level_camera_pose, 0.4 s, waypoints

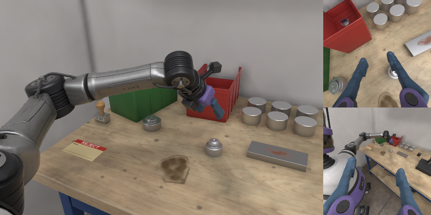R 97 69 0, -26 36 90, 95 26 17, 100. L 123 380 715, 44 76 48, 74 0 -67, 50. Camera 492, -2 46 89, 100 4 0
R524517250474536590595526517100 L531595429544576548574500433050

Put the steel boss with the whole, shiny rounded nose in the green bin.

L533601416546578543569500428050
